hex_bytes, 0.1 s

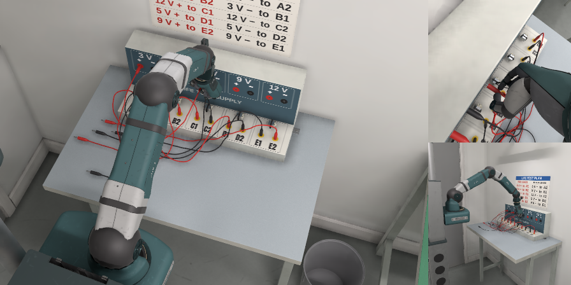R -46 1373 1112, -51 78 38, 76 61 -24, 4, tips 18 32 106, 18 58 108, 7 45 62. Base. Camera 1517, 0 83 55, 100 0 0

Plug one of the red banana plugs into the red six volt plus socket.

7F67F9800800800800FAC7F686980B8097798088007F385A800800800
